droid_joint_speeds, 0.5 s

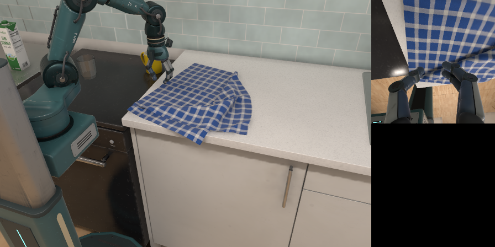R joints -14 57 19 103 -2 58 54, 427 -190 156, -1 -2 -100, -10 -99 2, 32, tips 0 -24 122, 10 23 123, -10 23 123. Torso joints 694. Camera -503 -665 699, 75 31 -58, 36 -93 -4

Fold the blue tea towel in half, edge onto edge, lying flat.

[0.54, -0.48, 0.59, -0.98, 0.14, 0.27, -0.13, 0.70, 0.000, 0.000, 0.000, 0.000, 0.000, 0.000, 0.000, 0.000, 0.000, 0.000]
